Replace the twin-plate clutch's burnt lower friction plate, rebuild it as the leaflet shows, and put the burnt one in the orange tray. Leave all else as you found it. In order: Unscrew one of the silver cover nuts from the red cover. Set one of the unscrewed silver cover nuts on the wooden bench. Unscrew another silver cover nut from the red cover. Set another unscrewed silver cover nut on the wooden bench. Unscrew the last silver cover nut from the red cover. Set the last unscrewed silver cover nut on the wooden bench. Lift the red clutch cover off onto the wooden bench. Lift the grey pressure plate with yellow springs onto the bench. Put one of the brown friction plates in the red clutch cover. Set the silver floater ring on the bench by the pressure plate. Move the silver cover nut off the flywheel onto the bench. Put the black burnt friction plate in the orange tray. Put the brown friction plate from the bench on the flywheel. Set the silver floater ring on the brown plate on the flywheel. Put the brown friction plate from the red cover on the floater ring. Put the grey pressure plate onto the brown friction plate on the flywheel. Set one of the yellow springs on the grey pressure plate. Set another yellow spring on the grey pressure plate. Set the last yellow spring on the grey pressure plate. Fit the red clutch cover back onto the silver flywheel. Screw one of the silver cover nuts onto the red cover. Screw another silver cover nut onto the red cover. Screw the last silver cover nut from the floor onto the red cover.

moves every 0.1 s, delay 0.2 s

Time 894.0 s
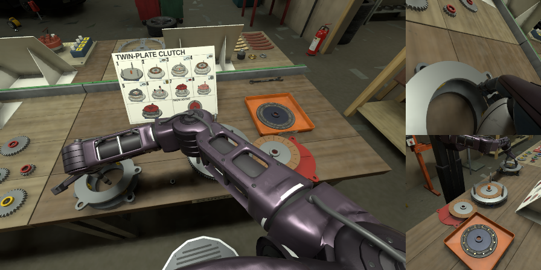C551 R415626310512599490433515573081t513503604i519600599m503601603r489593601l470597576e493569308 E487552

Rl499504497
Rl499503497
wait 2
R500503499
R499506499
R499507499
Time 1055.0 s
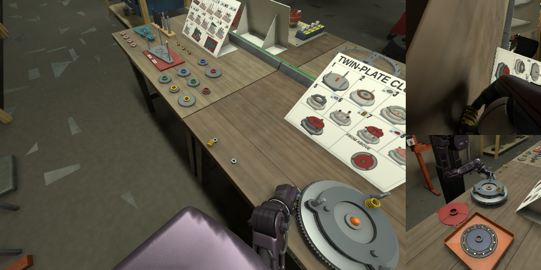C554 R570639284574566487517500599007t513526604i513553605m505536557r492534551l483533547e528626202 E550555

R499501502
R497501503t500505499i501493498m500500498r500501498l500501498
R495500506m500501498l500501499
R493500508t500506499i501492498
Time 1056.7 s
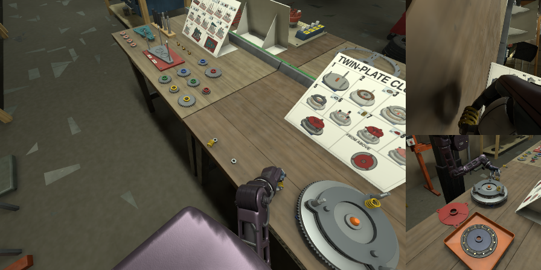C554 R562636297575565489514500599007t513526604i513553605m505538553r491536547l481535543e525625216 E550555

R494495519500496500500e516497516
R494494524500496500500e519495521
R494495526500496501500e519494523
R494497526500496500500e518493523
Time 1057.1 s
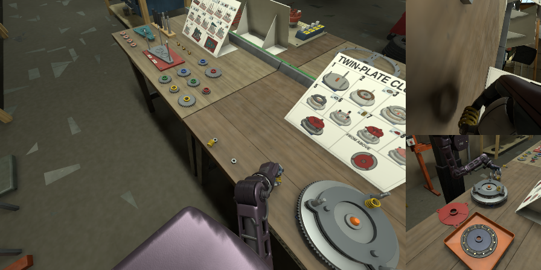C554 R560635302575565492511500599007t513526604i513553605m505538553r491536547l481535543e528625219 E550555

R494499526500496500500e517492523
R494500526e516490524
R495501526500498501500e514489524
R495501525e512488524
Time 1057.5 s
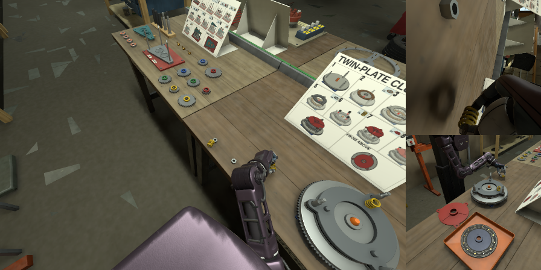C554 R558634315576565495506500600007t513526604i513553605m505538553r491536547l481535543e537621231 E550555

R495501524e510487523
R495502522e508487522
R495504520e507488520
R495506518e507488519
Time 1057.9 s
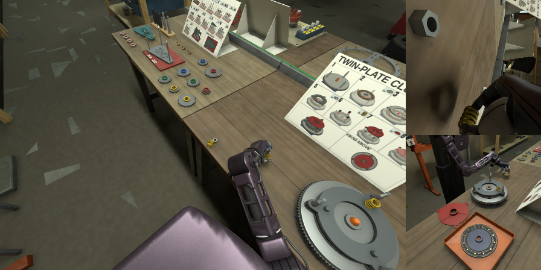C554 R556635324575566496505500600007t513526604i513553605m505538553r491536547l481535543e542616240 E550555

R496507515e506489516
R496508512e504491513
R496507509e502493509
R497506505e502495506
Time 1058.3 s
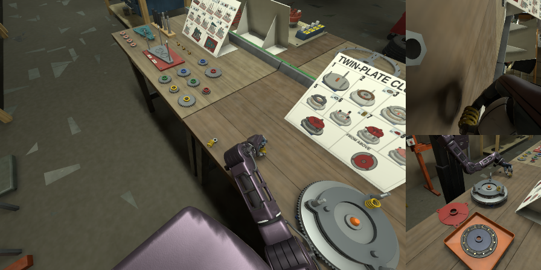C554 R554638331575566496505500600007t513526604i513553605m505538553r491536547l481535543e544611247 E550555

R498504504e503496505
Re502498503
hold
hold
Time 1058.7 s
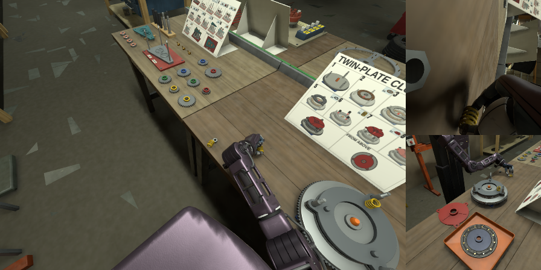C554 R554639333575566496505500600007t513526604i513553605m505538553r491536547l481535543e545609249 E550555

hold
hold
R500500499
hold
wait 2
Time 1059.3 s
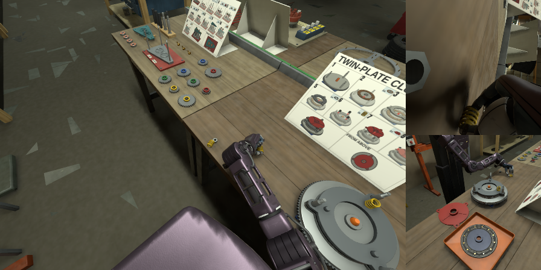C554 R554639333575566496505500600007t513526604i513553605m505538553r491536547l481535543e545609249 E550555

hold
R500501500e504497502
Re505497502
hold
hold
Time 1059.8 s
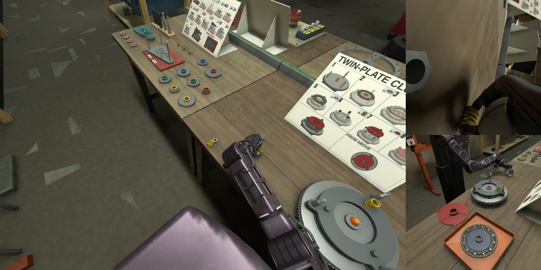C554 R554640333575566496505500600007t513526604i513553605m505538553r491536547l481535543e545609249 E550555

hold
Rt500503500i501496499
Rt500499500i500501500
Rt500498500i500502500
Rt500496500i500504500
Rt500489500i500512500m500500502r500500501l500500501
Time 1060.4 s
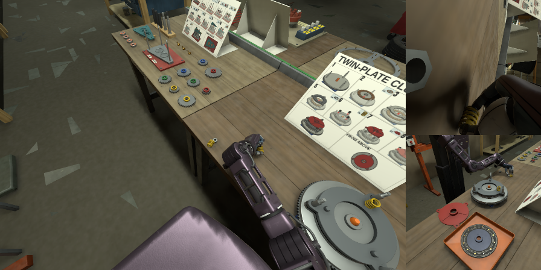C554 R554640333575566496505500600007t513526604i513553605m505538553r491536547l481535543e546609249 E550555

Rt500483501i500519500m500499506r500499504l501498504
Rt500487500i500513500m500498506r500499503l500499503
Rt500493500m500499506r500499505l501498504
Ri499500500m500500504r500500503l500499503
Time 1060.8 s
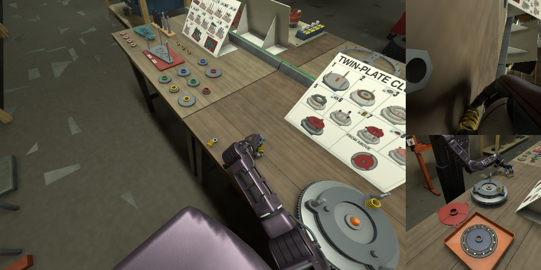C554 R554640333575566496505500600024t512515604i513565605m505537555r491536549l482535544e546609249 E550555

Ri500499500l501499503
Rr500500502
Rm500500501
Rl500500501
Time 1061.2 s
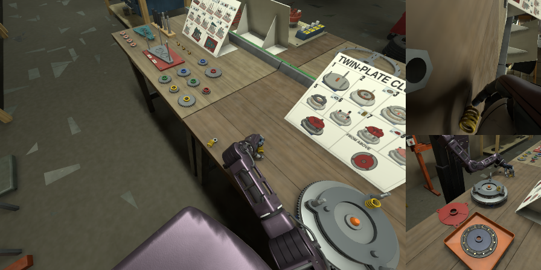C554 R554640333575566496505500600033t512508604i513570605m505537562r491535554l482533549e546609249 E550555

Rr500499501
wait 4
R498497499500494501500e512498496
R498495497500488502500e525495492
R499494497500484502500e532492491
R500496498500484503500e532491492
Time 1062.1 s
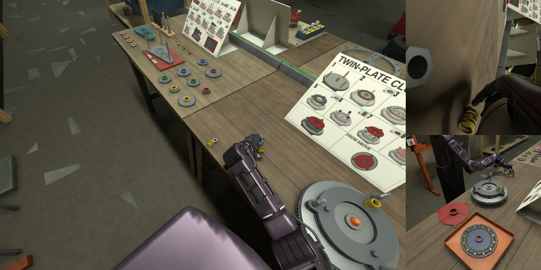C554 R553639332574567502497500600033t512508604i513570605m505536562r491534555l482533550e551608248 E550555

R500497498499484503500e528492491
R501498498499485503500e524493489
R501498498499485503500
R501498499499484503500
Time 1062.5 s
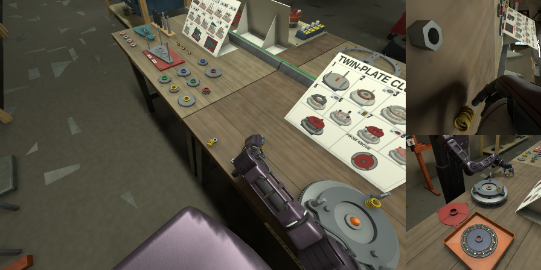C554 R553637332570569516477500597033t512508604i513570605m505536562r491534555l482533550e560605245 E550555

R501498499499484503500
R501498499499484503500
R501499498499485503500
R501499498499485503500
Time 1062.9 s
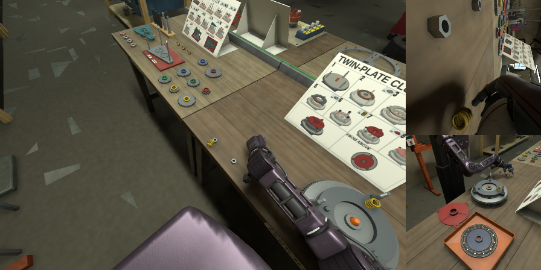C554 R553637332562572530456500590033t512508604i513570605m505536562r491534555l482533550e568602241 E550555

R500499499498484503500
R500499500498485502500
R501500500499491501500
R500500500500496501500
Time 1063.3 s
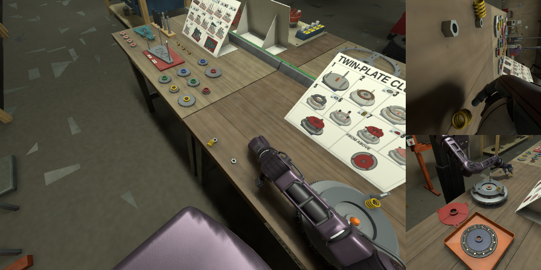C554 R553637332550575542436500577033t512508604i513570605m505536562r491534555l482533550e577595238 E550555

hold
hold
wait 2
Re504492504
Re510481509
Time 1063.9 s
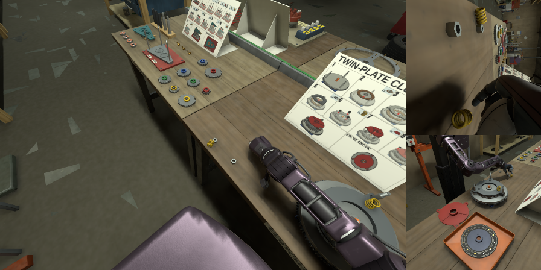C554 R553637332548576544433499574033t512508604i513570605m505536562r491534555l482533550e578594237 E550555

Re512473513
Re511470515
Re509469516
Re507470516
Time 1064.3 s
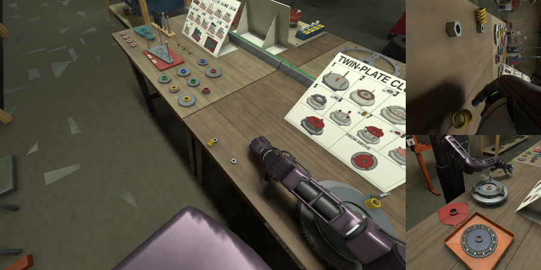C554 R553637332548576544433499574033t512508604i513570605m505536562r491534555l482533550e582588240 E550555

Re503479512
hold
hold
hold
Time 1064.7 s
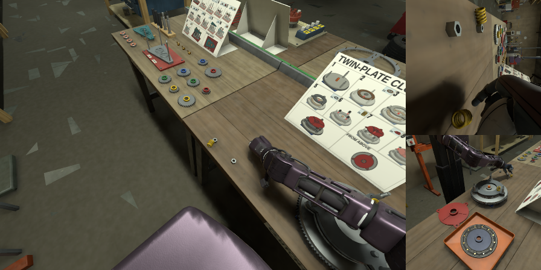C554 R553637332548576544433499574033t512508604i513570605m505536562r491534555l482533550e584577246 E550555

R500500499499494501500
R500500499498487501500
R501500499498483501500
R501500499499483501500
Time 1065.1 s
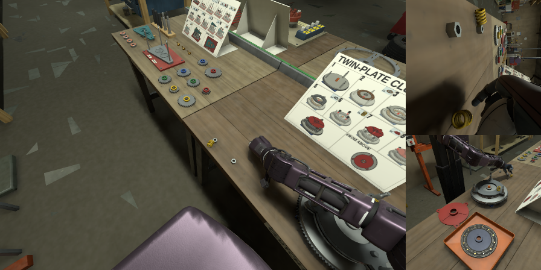C554 R553637332545576546429499570033t512508604i513570605m505536562r491534555l482533550e586574246 E550555

R501501499499483501500
R501501499500483501500
R500501499500483500500
R500501499500484500500
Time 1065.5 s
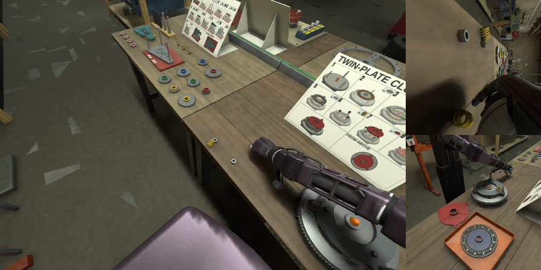C554 R553637332532578554414500551033t512508604i513570605m505536562r491534555l482533550e587566248 E550555

R500502500500484500500
R501503499500483500500
R501502500500483500500
R501500500500484500500
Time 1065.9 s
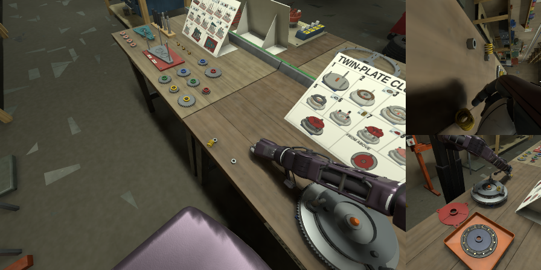C554 R553638332518577561404499530033t512508604i513570605m505536562r491534555l482533550e585560252 E550555

R500500500500490500500
hold
hold
hold
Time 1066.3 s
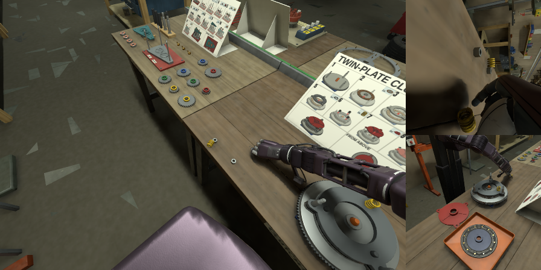C554 R554639332507577563401499512033t512508604i513570605m505536562r491534555l482533550e583559255 E550555

hold
R498499500
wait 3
R499501499500497500500t500506500i500494500e500503500
R499502498500494500500e499504500
R499501498i500495500e500503500
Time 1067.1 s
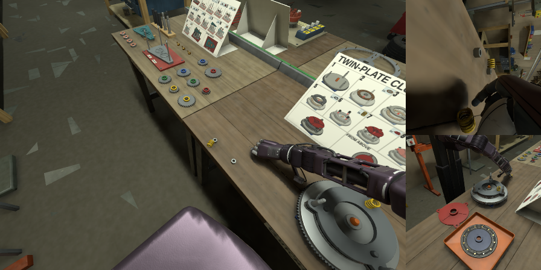C554 R553638332507577563401499512033t512508604i513570605m505536562r491534555l482533550e583559255 E550555

R499500499t500504500i500496500
Rt500499500i500499500
Rt500504500i500495500m500500499r500500499l500500499
Rt500502500i500498500m500500501r500500501l500501500
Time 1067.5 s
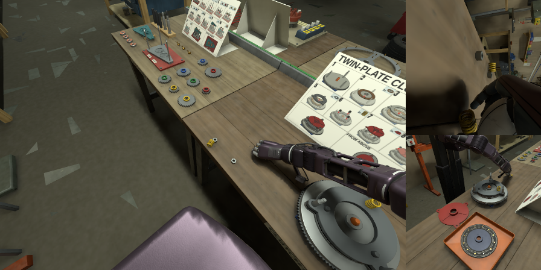C554 R553638331503577564400499507023t513515604i513563605m505536562r491534555l482533550e583559255 E550555

Rt500504500i500496500m500500499r501500500l500500499
Rt500509500i500496500m500500501r500500501l500500501
Rt500509500i500496500
Rt500504500i500495500
